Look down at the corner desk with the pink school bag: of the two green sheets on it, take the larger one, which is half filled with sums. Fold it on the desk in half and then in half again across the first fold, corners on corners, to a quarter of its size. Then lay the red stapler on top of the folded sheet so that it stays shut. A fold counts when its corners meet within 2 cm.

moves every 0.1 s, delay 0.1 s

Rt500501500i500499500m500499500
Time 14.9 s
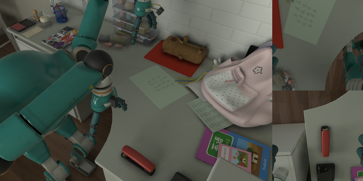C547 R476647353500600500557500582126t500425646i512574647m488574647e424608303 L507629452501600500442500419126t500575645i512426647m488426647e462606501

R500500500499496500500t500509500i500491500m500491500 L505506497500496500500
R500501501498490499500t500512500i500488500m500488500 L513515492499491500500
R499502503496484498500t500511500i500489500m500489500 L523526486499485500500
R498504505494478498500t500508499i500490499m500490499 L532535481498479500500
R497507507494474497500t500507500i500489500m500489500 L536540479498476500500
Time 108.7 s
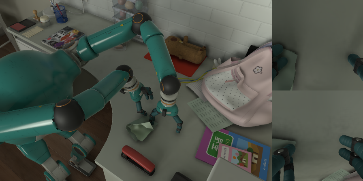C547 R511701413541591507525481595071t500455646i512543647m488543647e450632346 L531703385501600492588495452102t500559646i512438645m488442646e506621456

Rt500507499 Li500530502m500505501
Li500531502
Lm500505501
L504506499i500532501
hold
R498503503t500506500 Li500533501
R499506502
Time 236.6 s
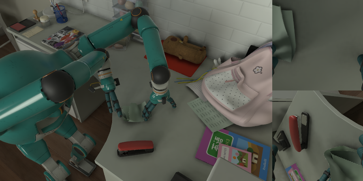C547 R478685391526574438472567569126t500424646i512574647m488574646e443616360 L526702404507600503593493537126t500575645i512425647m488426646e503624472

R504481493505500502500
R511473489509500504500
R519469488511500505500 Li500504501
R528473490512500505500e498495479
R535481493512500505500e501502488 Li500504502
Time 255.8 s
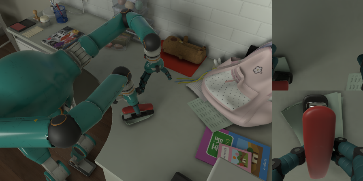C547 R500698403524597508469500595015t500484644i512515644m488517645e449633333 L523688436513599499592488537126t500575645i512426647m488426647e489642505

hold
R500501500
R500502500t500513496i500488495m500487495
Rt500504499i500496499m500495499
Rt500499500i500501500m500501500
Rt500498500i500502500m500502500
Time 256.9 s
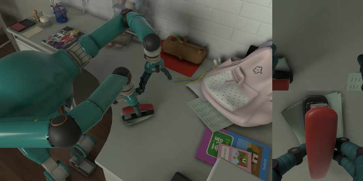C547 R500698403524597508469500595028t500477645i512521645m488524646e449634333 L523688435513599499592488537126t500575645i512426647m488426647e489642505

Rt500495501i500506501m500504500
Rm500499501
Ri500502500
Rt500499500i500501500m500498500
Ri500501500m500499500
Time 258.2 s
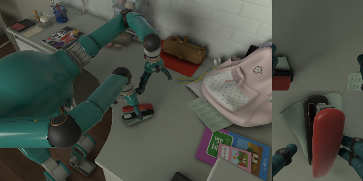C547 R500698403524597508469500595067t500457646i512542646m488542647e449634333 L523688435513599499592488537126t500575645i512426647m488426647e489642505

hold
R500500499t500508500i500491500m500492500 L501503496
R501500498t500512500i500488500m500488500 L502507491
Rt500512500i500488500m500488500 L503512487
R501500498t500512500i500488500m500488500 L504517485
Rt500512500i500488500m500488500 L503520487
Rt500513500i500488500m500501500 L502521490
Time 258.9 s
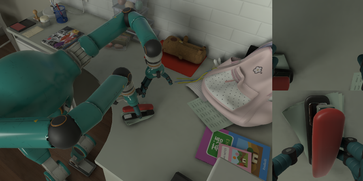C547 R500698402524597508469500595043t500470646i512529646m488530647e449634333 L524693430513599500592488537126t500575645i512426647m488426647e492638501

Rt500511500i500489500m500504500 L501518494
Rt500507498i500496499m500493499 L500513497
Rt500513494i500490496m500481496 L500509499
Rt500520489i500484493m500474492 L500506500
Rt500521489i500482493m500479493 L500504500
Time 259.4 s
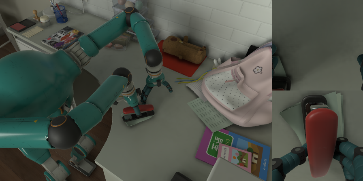C547 R500698402524597508469500595021t500484645i512518646m488525647e449634333 L525701427513599500592488537126t500575645i512426647m488426647e494636498

Rt500521489m500483494 L499503500
Rt500521490 L499502500
Ri500482493m500485495 L500502500
Rt500520490
hold
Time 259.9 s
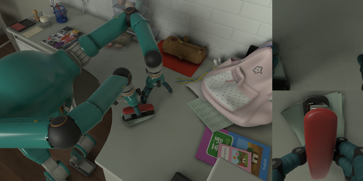C547 R500698402524597508469500595014t500486643i512516645m488518646e449634333 L525702427512599499592489537126t500575645i512426647m488426647e494636498

Lm500499500
hold
R500499500
R500496500
R500493501 Li500500499
R499492503500497501500
R498494504499495502500t500519491i500483494
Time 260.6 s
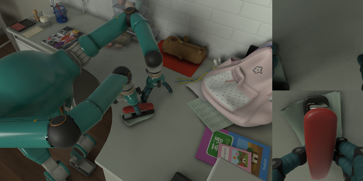C547 R500696402524597508468500595014t500486643i512516645m488518646e449633333 L525702427512599499592489537126t500575645i512426647m488426647e494636498

R498497506499493502500
R498499507499492502500
R498503505499494501500 Li500500501
R499506502500497501500 Lm500501500
R500506501500498500500
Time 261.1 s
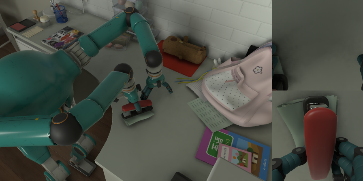C547 R499696405520598509457500590014t500486644i512516645m488517646e450634335 L525702427512599499592489537126t500575645i512426646m488425647e494636498

R500505500
R500504500500500500500e500500500
R500503500e500497502
Rt500518492m500486495e500500500
hold
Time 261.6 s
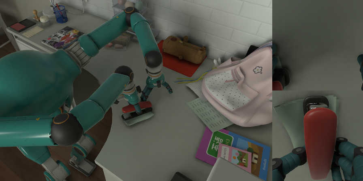C547 R499699405519598509456500590014t500486644i512516645m488517646e450635336 L525702427512599499592489537126t500575645i512426647m488426646e494636498

hold
hold
R500500500t500514494i500488496m500490496 Lm500501501
Rt500505498i500496499m500496499
Rt500499500i500501500m500501500 Lm500502501
Rt500498500i500502500m500502500 Li500501500
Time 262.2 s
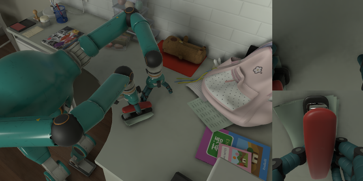C547 R499699405519598509456500590016t500485644i512517645m488518646e450635335 L525702427512599499592489537126t500575645i512426647m488426647e494636498

Rt500497500i500503500m500503500
Rt500496500i500504500m500504500
Rt500485501i500513501m500513500
Rt500481501i500517501m500520500
hold
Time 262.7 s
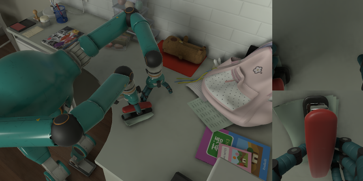C547 R499699405519598509456500590034t500475645i512525646m488527647e450635335 L525702427512599499592489537126t500575645i512426647m488426647e494636498

Rm500508500
Ri500504500m500501500
Rm500498500
Rt500499500
hold
Li500499500
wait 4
R500501500 Li500501500
hold
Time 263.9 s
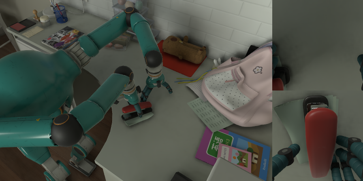C547 R499699405519598510456500590058t500462645i512537646m488537647e450635335 L525702427512599499592489537126t500575645i512426647m488426647e494636498

hold
hold
R499490500 L500492503
R498478499 L500482505
R495467498e495480498 L500471509
R490462497e493476496 L500465514m500499500
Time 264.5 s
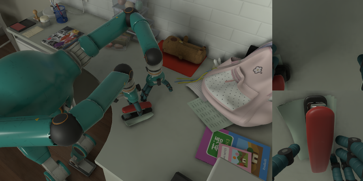C547 R499695405520598510456500590058t500462645i512537646m488537647e450633335 L525699428513599499592489537126t500575645i512426647m488427647e493637499

R484460496500501500500e491474493 L500463517
R477464495500502500500 L501464518
R471470495500503501500 L501464519
R467476496500503501500 L502466520
R472483497 L501474517
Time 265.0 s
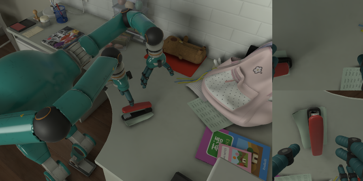C547 R488675403520598509459500591058t500462645i512537646m488537647e444620330 L525679437513599499592488537126t500575645i512426647m488426647e490641504

R480490497500501500500 L501482512
R489496498 L501491506
hold
hold
hold
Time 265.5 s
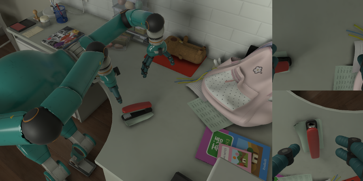C547 R479670402520598509461500592058t500462645i512537646m488537647e442616326 L525670443513599499592488537126t500575645i512426647m488426647e489643505

hold
hold
hold
hold
hold
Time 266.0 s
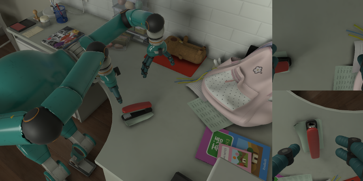C547 R479670402520598509461500592058t500462645i512537646m488537647e442616326 L525671443513599499592488537126t500575645i512426647m488426647e489643505

hold
hold
hold
hold
hold
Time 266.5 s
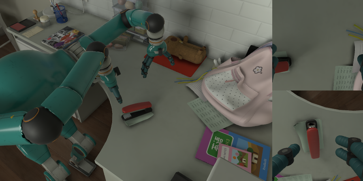C547 R479670402520598509461500592058t500462645i512537646m488537647e442616326 L525671443513599499592488537126t500575645i512426647m488426647e489643505

done
